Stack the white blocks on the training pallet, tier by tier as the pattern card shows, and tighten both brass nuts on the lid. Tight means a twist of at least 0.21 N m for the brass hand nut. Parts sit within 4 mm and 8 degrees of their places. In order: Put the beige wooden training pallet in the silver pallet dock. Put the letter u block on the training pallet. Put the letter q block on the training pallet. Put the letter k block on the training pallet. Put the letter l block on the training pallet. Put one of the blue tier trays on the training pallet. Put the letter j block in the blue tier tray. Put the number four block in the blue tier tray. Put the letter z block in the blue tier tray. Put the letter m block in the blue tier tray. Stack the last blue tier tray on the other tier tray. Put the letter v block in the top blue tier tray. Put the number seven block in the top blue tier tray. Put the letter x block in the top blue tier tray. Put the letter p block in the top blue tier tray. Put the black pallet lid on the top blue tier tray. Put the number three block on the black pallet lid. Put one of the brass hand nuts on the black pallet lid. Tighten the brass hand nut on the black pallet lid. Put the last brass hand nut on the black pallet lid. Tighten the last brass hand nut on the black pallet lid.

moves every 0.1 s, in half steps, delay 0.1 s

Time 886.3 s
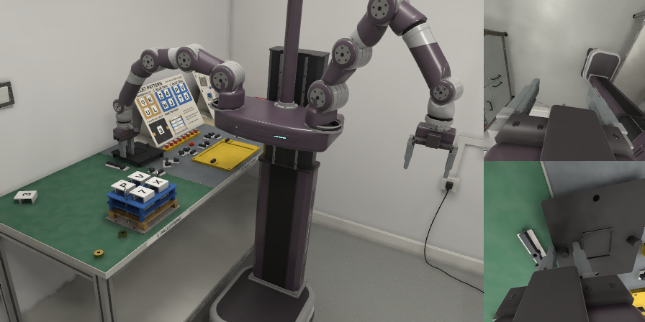C526 R377699666500600500556500583034e417588648 L632629507500600500412500548094e598524544

hold
R500498500
hold
hold
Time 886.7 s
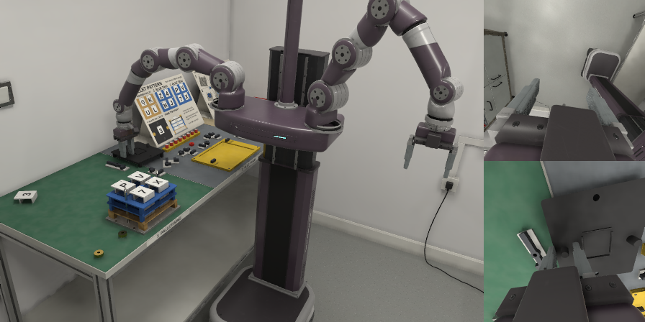C526 R377699666500600500556500583023e417587648 L632629507500600500412500548094e598524544

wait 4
R500496500
R500494500
R502488500
R502482500
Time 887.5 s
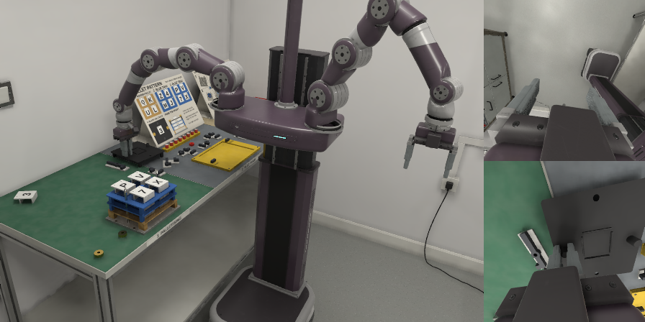C526 R377699666500600500556500583014e417587648 L632629507500600500412500548094e598524544

R500476498
R502474499
R502472500
R502474500
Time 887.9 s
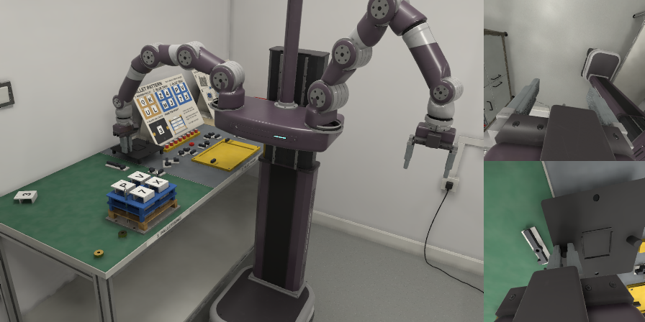C526 R377693666500600500556500583014e418582648 L632629507500600500412500548094e598524544

R500476500
R500480498
R502484499
R502490499
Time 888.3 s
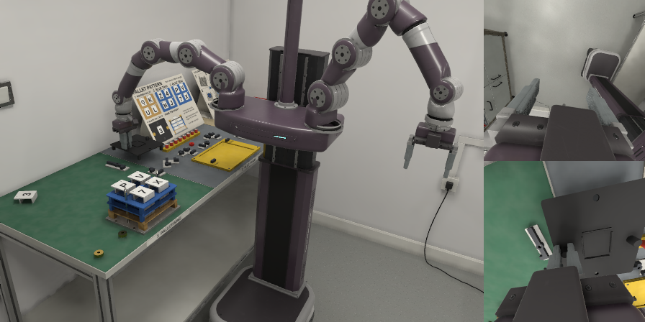C526 R377689666500600500556500583014e418579648 L632629507500600500412500548094e598524544

hold
hold
hold
R502494500
R502490499
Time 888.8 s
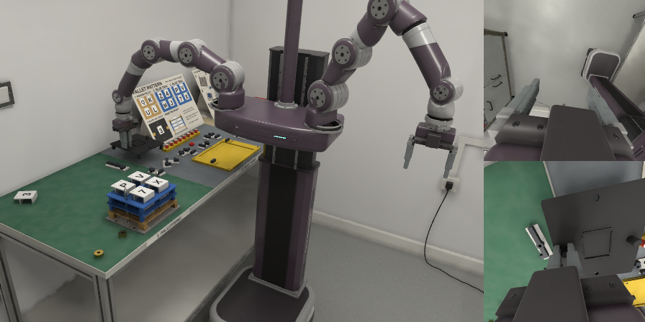C526 R377689666500600500556500583014e418579648 L632629507500600500412500548094e598524544

R503484497
R501476494
R502468492
R504462491
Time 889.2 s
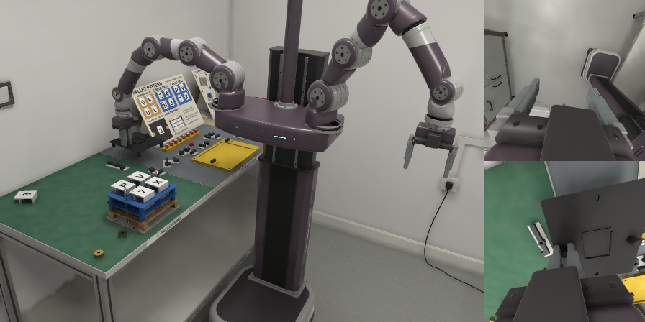C526 R377685665500600500557500582014e419576647 L632629507500600500412500548094e598524544

R506456485
R510452476
R516452463
R518456453500498500500
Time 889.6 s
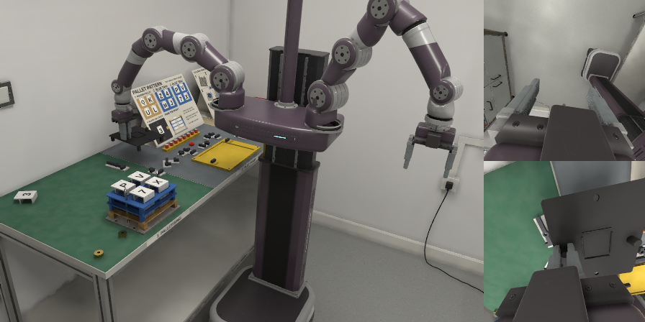C526 R379676661500600500556500583014e421567645 L632629507500600500412500548094e598524544

R522462444500492498500
R524470438500486498500
R526478437500480498500
R523484440500476500500
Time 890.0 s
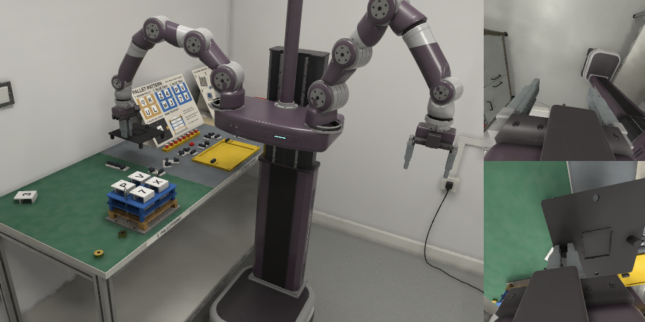C526 R383669649500600501550500586014e424557637 L632629507500600500412500548094e598524544

R522488446498474500500
R518488453498474500500
R518488455500474498500
R518490455500474498500
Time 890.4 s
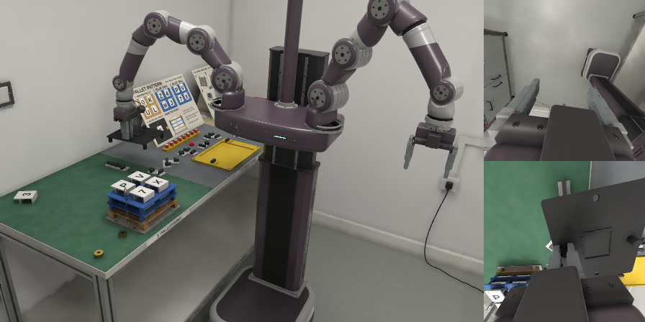C526 R387667637500600500533500594014e426552630 L632629507500600500412500548094e598524544

R518490455500474500500
R519490457500474500500
R519490457500474498500
R517490457499472498500
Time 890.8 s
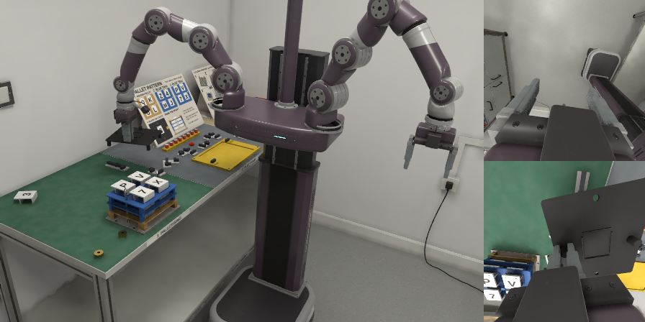C526 R391664626500600501511499599014e428548623 L632629507500600500412500548094e598524544

R517488457498472500500
R519488459500474500500
R519488457500474500500
R517490457500474500500
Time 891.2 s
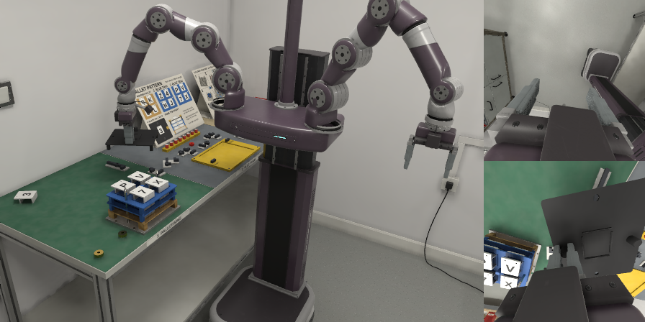C526 R394663618500600500493500600014e430546619 L632629507500600500412500548094e598524544

R519492457500474500500
R519492457500474500500
R519492457500474498500
R521492458499474498500
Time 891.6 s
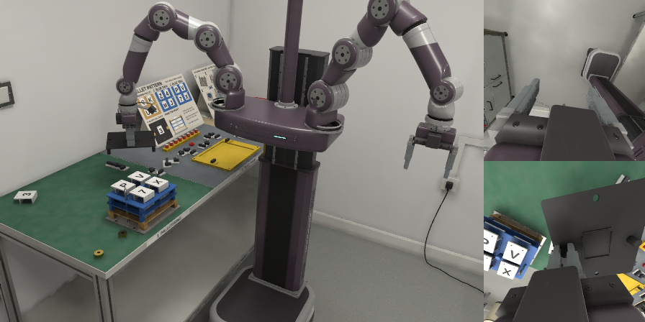C526 R398661609500600501474499596014e432544613 L632629507500600500412500548094e598524544

R520490460498474500500
R520492460500474500500
R520494460500474500500
R520494460500474500500
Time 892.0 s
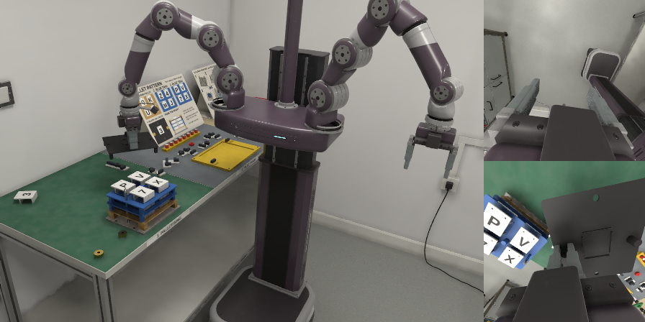C526 R402660600500600500455500589014e435542607 L632629507500600500412500548094e598524544

R520494460500474500500
R522494460500474500500
R522494460498474500500
R522494460498474500500
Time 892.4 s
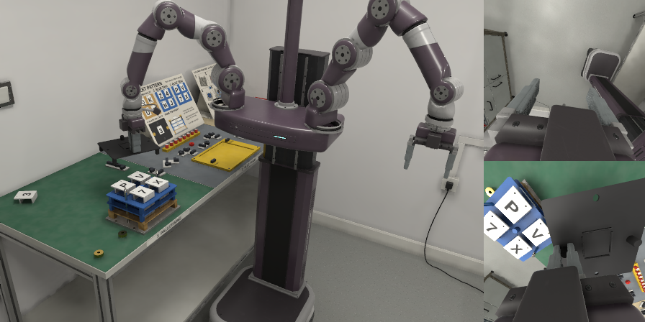C526 R407659590500600501438500579014e438540601 L632629507500600500412500548094e598524544

R524496461500474500500
R524496461500474500500
R527496459500474500500
R530496456500474500500
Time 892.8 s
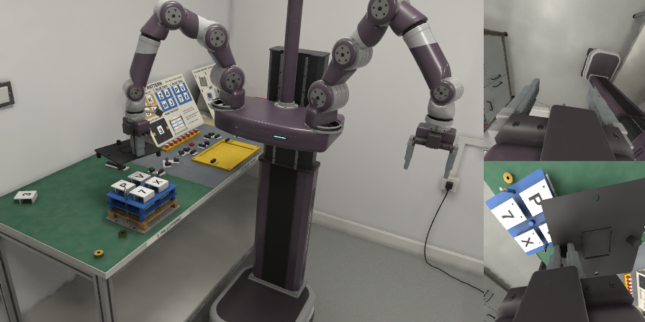C526 R412658581500600500424500565014e441540596 L632629507500600500412500548094e598524544

R534496449498476500500
R537498443498478500500
R540498440500484500500
R540496440500492500500
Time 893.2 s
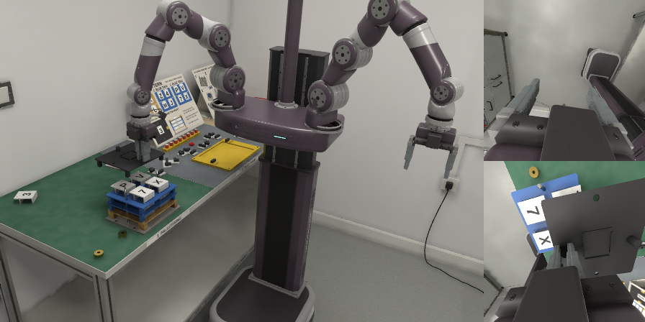C526 R419658570500600500414500551014e445539589 L632629507500600500412500548094e598524544

R539496442498496500500
R538500446
R535508451
R527516459
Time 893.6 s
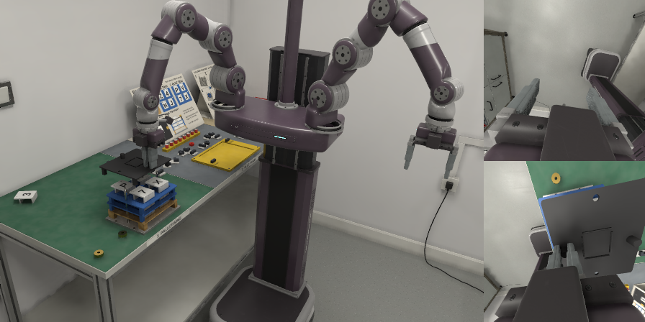C526 R428658557500600500412500548014e451540582 L632629507500600500412500548094e598524544

R517524473
R507530487
R502528499
R500524502
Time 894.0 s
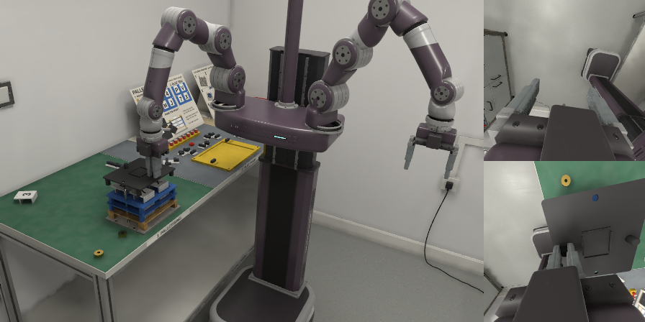C526 R431664552500600500412500548014e451544576 L632629507500600500412500548094e598524544

R500514502
R500508502
hold
hold
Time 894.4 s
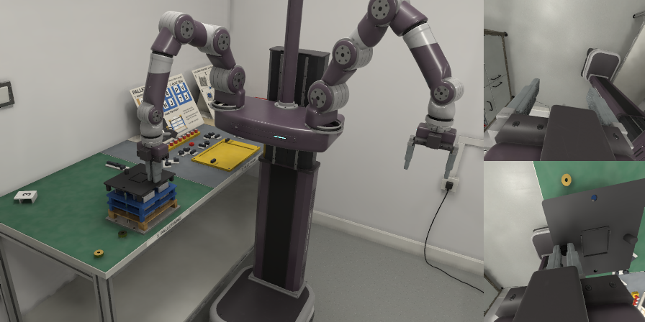C526 R431667552500600500412500548014e450547574 L632629507500600500412500548094e598524544

hold
hold
R499498504
R499498506
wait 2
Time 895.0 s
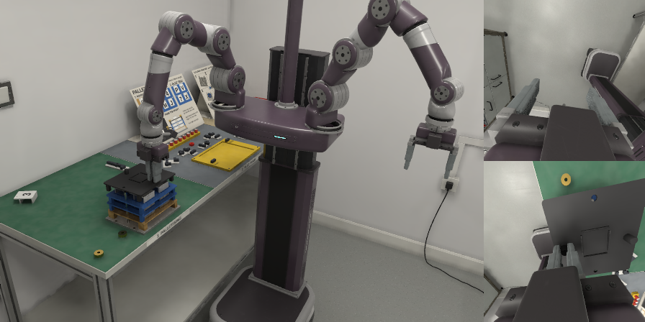C526 R431667552500600500412500548014e450547574 L632629507500600500412500548094e598524544

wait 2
R501498504
hold
R501498504501500502500
R503498505
R503498505
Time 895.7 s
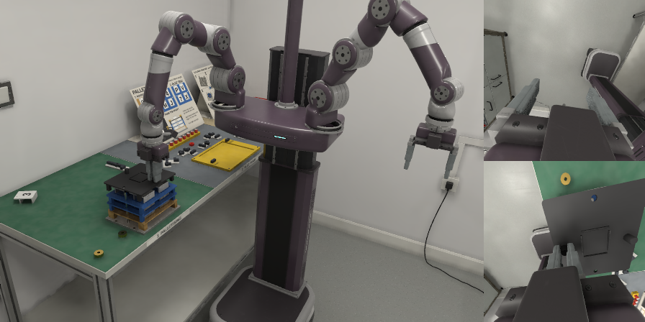C526 R431667552499600500413499548014e450547574 L632629507500600500412500548094e598524544

R503498505
R501496504501500502500
hold
hold
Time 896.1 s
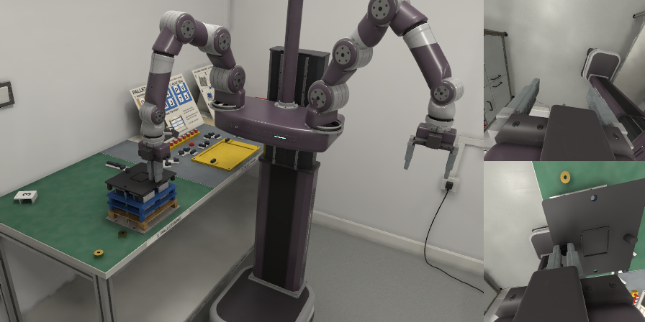C526 R431667553499600501413498548014e451546574 L632629507500600500412500548094e598524544

hold
R500500502
hold
R500500502500498500500
R500502502
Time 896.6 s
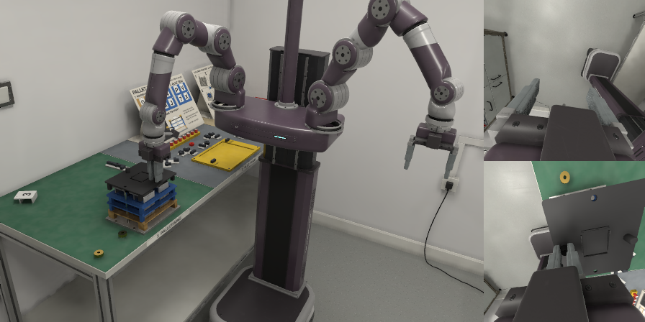C526 R432667553498600501412498548014e451546574 L632629507500600500412500548094e598524544

R499502504500500500500
R499502504
hold
R501502502
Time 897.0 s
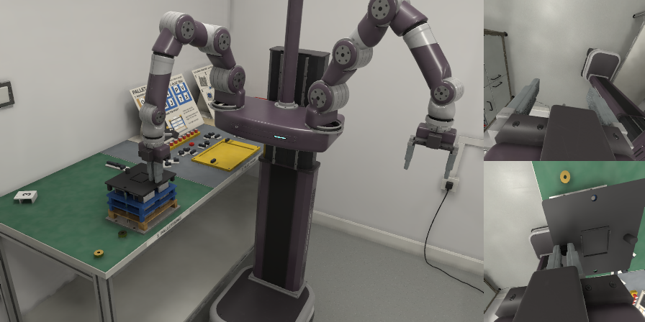C526 R431668553499600501412498548014e450547574 L632629507500600500412500548094e598524544

R501502502
R500502502
R500502502
R500504502
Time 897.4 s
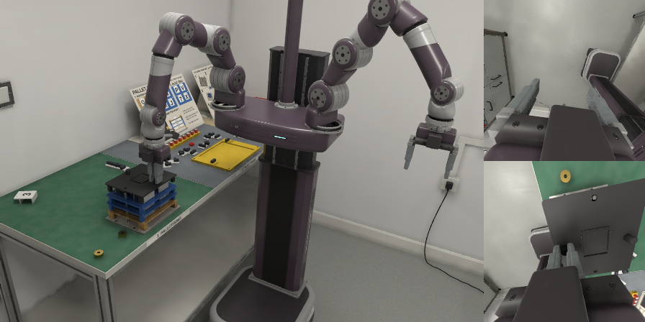C526 R432669553499600501412498548014e450548573 L632629507500600500412500548094e598524544

R500506502
R500506502
R500504502
R499504504
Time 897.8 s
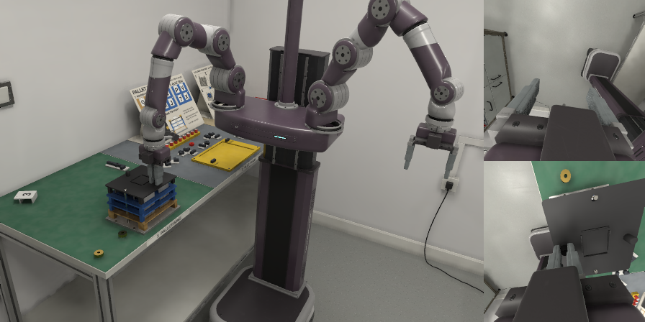C526 R432671553499600501412498548014e450549573 L632629507500600500412500548094e598524544

R499504504
R500504502
R500504502
R500504502
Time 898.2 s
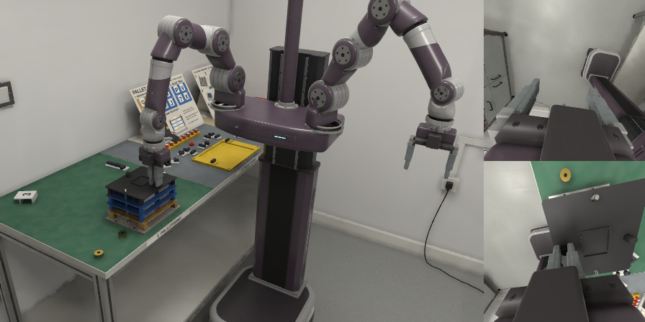C526 R432672553499600501412498548014e449550572 L632629507500600500412500548094e598524544

R500504502
hold
R500498502
hold
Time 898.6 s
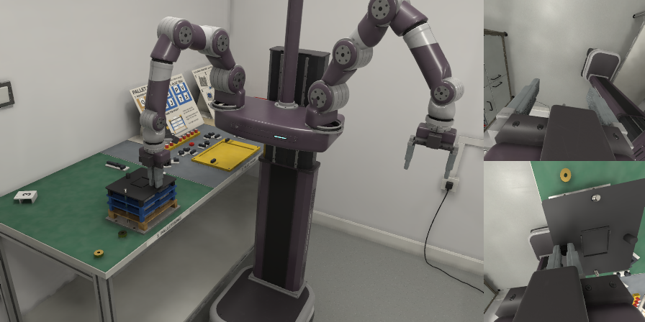C526 R432673553499600501412498548014e449551572 L632629507500600500412500548094e598524544

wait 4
R499498504500500500516
hold
hold
R501500502
